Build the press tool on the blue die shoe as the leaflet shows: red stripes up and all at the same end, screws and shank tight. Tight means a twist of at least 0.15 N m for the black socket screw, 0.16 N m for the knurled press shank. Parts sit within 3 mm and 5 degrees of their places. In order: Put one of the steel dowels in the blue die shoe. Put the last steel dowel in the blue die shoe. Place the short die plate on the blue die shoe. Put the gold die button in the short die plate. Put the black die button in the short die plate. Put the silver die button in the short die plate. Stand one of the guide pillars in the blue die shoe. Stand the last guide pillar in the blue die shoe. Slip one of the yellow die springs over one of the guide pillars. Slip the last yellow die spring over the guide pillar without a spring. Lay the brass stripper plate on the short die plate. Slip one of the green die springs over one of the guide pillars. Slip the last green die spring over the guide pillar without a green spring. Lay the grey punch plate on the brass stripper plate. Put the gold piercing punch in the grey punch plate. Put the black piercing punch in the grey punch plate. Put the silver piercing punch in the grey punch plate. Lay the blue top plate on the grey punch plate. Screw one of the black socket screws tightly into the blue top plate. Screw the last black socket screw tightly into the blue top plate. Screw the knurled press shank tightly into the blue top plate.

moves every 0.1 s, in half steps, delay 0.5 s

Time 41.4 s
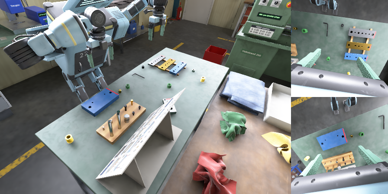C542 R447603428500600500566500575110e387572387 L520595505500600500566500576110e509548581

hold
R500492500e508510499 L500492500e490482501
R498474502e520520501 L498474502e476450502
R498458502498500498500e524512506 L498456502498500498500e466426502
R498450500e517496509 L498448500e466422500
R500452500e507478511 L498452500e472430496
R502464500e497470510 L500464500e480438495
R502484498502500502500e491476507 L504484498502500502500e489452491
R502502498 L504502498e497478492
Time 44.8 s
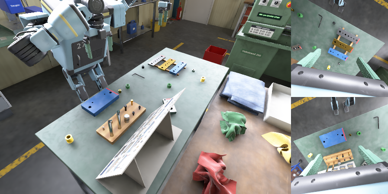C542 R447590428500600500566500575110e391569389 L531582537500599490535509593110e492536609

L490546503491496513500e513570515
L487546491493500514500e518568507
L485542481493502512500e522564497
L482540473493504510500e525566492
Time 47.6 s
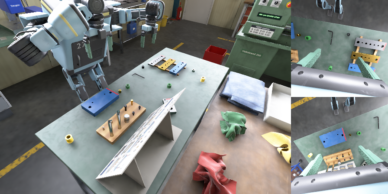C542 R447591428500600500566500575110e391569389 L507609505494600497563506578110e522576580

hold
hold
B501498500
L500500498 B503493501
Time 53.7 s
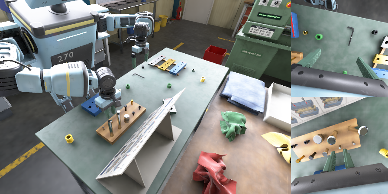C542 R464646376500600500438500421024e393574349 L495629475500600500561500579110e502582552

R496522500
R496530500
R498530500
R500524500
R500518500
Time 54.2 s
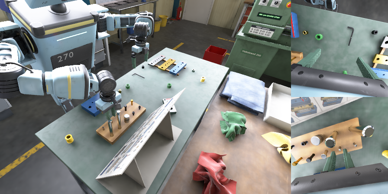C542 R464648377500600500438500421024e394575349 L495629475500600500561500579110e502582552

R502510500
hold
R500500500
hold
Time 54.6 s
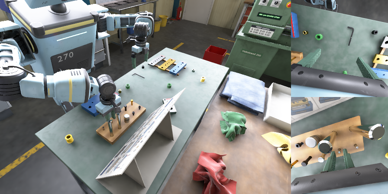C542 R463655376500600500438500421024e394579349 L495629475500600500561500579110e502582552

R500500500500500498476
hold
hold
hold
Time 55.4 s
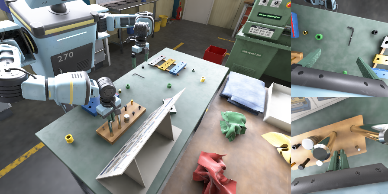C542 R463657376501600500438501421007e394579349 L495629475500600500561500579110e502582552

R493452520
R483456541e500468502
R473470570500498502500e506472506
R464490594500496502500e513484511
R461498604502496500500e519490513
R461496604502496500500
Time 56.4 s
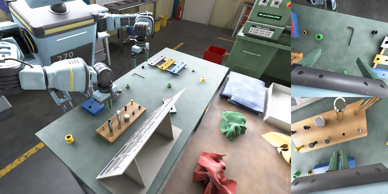C542 R458646391501600500439500420007e394572350 L495629475500600500561500579110e502582552

R474506566
R483514543
R493520522
R497520508500498500500
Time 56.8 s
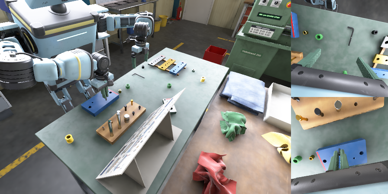C542 R449645413501600500441501419007e401570355 L495629475500600500561500579110e502582552

R500512500
R500504500
hold
hold
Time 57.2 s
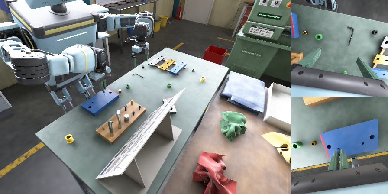C542 R443647428501600501442501418007e408572362 L495629475500600500561500579110e502582552

hold
R500502500
R502504502500502498500e500496500
R500506502e500496500
R500506500500500500500
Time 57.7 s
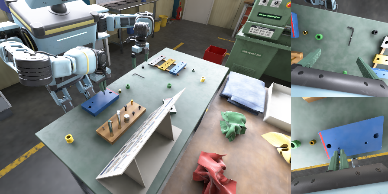C542 R443650430501600501443501418007e409573362 L495629475500600500561500579110e502582552

R500510500
R500510500
R498510500
R498508500
R498508500
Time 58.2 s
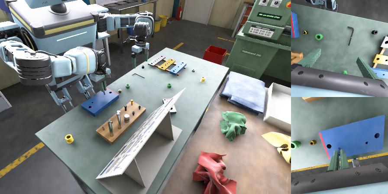C542 R443651430502600501442502418007e409573363 L495629475500600500561500579110e502582552

R500510500
R500510500
R498510500
R498510500
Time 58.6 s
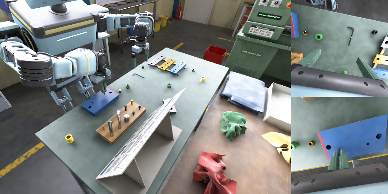C542 R443653430502600501443502418007e410574363 L495629475499600500561500579110e502582552

R498508500
hold
hold
hold
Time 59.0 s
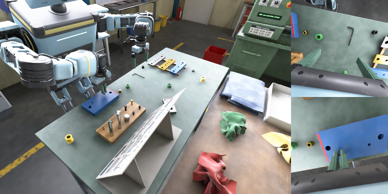C542 R443655430501600501442502418007e410575363 L495629475500600500561500579110e502582552

R500500500500500500517
hold
hold
R500500500
R500488500
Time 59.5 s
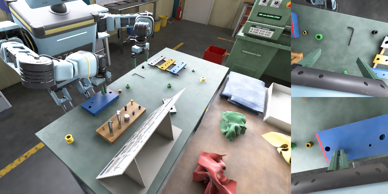C542 R443656430502600501442502418007e410576363 L495629475499600500561500579110e502582552

R500468500
R503456480
R509458451
R515470421500500502500
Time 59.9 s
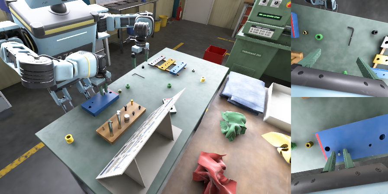C542 R443656430502600501442502418024e410576363 L495629475500600500561500579110e502582552

R518484403
R521494397e447494458
R523496395e446492462
R521496395
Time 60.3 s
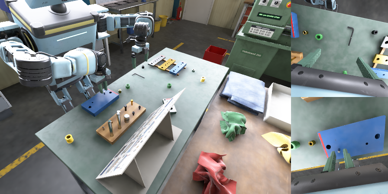C542 R443650428502600501443502418024e408573361 L495629475500600500561500579110e502582552

R521498393
R521500393498500502500
R521496391
R519498401
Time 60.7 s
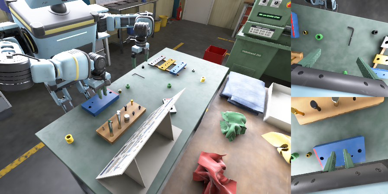C542 R447646409501600501443501418024e397571352 L495629475499600500561500579110e502582552

R516500413
R510510437
R506522466
R503524488
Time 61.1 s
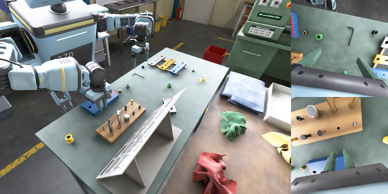C542 R452645385500600501443501418024e387571346 L495629475500600500561500579110e502582552

hold
hold
hold
R500500500
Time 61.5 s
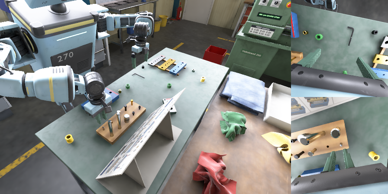C542 R455646366500600501443501418024e383574343 L495629475500600500561500579110e502582552

R500502500
R500510500
R498520500
R500526498
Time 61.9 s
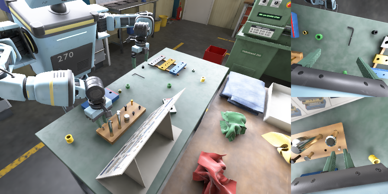C542 R455649365500600500443500418024e383575343 L495629475500600500561500579110e502582552

R500528498
R500526498
R498520498
R498510500
hold
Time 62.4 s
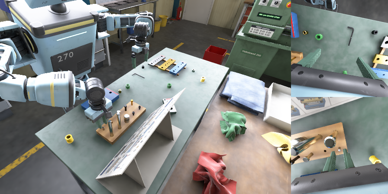C542 R455651365500600500443500418024e384577343 L495629475500600500561500579110e502582552

hold
R500500500500500500476
hold
hold
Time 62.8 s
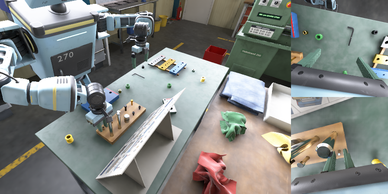C542 R455656365500600500443500418024e384579344 L495629475500600500561500579110e502582552

hold
hold
hold
hold
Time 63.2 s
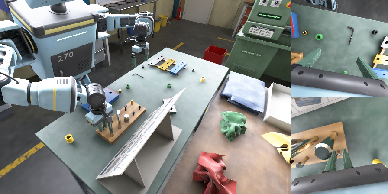C542 R455656365500600500443500418011e384579344 L495629475500600500561500579110e502582552

hold
R500482498e502484500
R498464502e498474500
R491452513
R482450533
R466470560
R455488581
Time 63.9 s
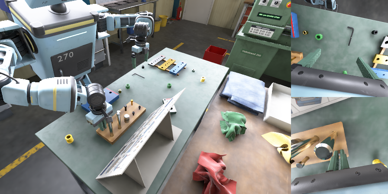C542 R455656365500600501443501418007e384578344 L495629475499600500561500579110e502582552

R448498591500500502500
R448498593e508486505
R450498593
R450498591500498502500
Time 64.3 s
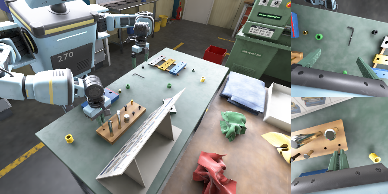C542 R452646370501600500442500418007e381572343 L495629475500600500561500579110e502582552

R452498585
R455498577
R466506556e527498516
R482514535
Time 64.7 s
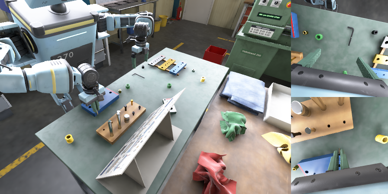C542 R443646387500600500443500418007e382570343 L495629475499600500561500579110e502582552

R491520515
R496520506
R500512502
hold
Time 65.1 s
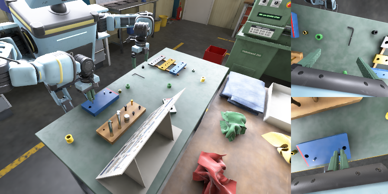C542 R432645406500600499443499418007e388570346 L495629475499600500561500579110e502582552

hold
hold
hold
R502502500498502500500
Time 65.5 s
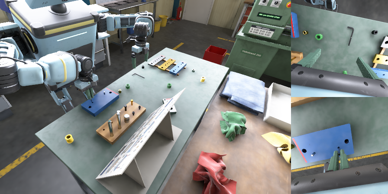C542 R429649410499600499443499418007e391571348 L495629475500600500561500579110e502582552

R502504500
R502506500
R502506500
R500508500
R500510500
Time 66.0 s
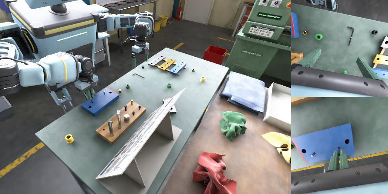C542 R429649410499600499443499418007e391571348 L495629475500600500561500579110e502582552

R500510500
R500508500
R500508500
R500510500
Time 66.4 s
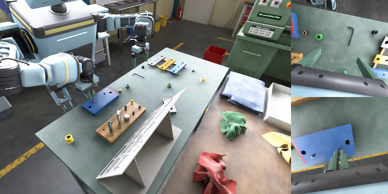C542 R430651410499600499442498418007e392572348 L495629475500600500561500579110e502582552

R500510500
R500510500
R500508500
R500506502
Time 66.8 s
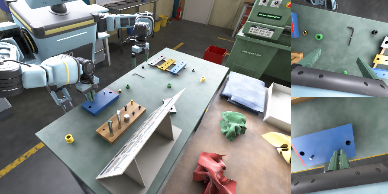C542 R430653411499600499443499418007e392573348 L495629475500600500561500579110e502582552

hold
hold
hold
R500500500500500500515 L513506483500506500468
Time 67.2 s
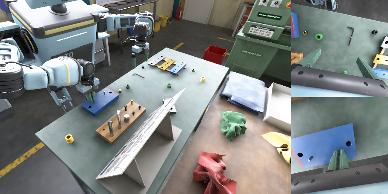C542 R430655411499600499443498418007e392575348 L495629475500600500561500579110e502582552

R500498500 L529512462500514500500
R498478500 L542518443500520500500
R496456494 L551520431500524500500
R486446469e455460477 L555522423500528500500
R472446440502500500500e422460465 L557524422500528500500e515506423
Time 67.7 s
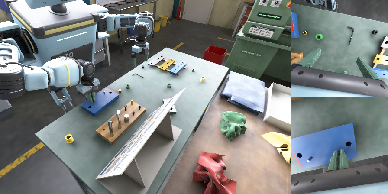C542 R430655411499600498443498418007e393575348 L495629475500600500561500579110e502582552

R461450419 L557524420498528498500e511504423
R456456409 L558522418498528498500e507506420
R454460407 L559524422500528498500e506510416
R456460407 L561522422500528498500e500508414
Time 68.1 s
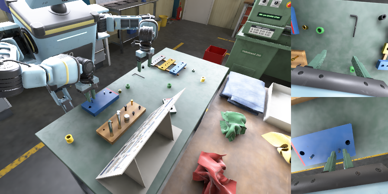C542 R429651410500600498442498418022e391572348 L504632464499600500572501570078e506584541

R456460409500498500500 L561522422498528498500e494506411
R456460409 L559520420498528498500e486504407
R460466413502500500500 L555524425500528500500e480506404
R465468420 L553522429500526500500
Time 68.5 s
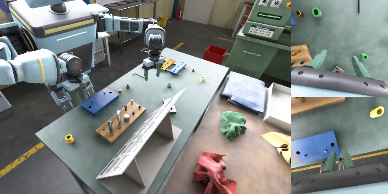C542 R422640394500600499442499418022e370566340 L516638446499600500585501553078e509586523

R472486438 L548520439498522498500
R483512461 L539520448498520498500
R491520479 L526526466498512498500
R497510492 L513528483
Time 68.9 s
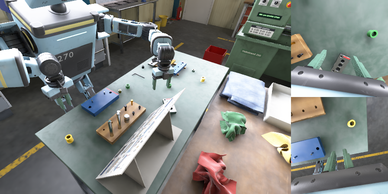C542 R412631374500600500443500418022e345565337 L529642430499600500594501534078e507587504

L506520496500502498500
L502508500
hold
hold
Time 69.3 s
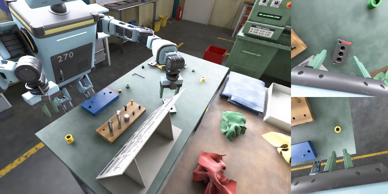C542 R406629360500600501443501418022e331569338 L540648415498600500599502516078e499589480

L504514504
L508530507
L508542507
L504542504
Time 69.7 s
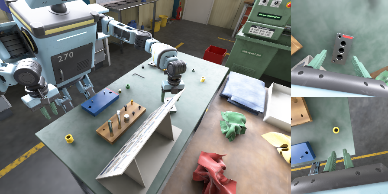C542 R406629359500600500443500418022e331569338 L541651414499600500599501514078e498590478

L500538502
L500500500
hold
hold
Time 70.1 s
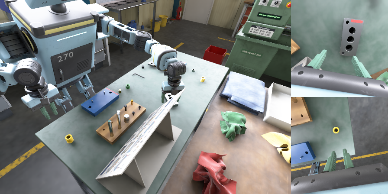C542 R406630359500600500443500418022e331569338 L542655415499600500599501515078e498592478

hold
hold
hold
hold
